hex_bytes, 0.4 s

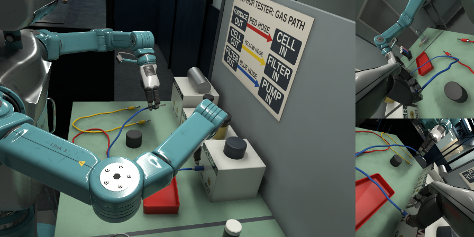R 114 542 707, 15 99 2, -14 0 99, 30, tips 15 24 124, 21 69 125, 4 69 125. L -37 495 903, 14 99 0, -37 5 93, 8, tips 14 -34 125, 21 -56 126, 4 -57 125. Base. Camera 656, 6 51 86, 99 -11 0

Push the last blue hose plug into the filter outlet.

800800800800800800AF88008008008008008008008008006E86799C582F82C994FFF800800800800800800800800800800800800
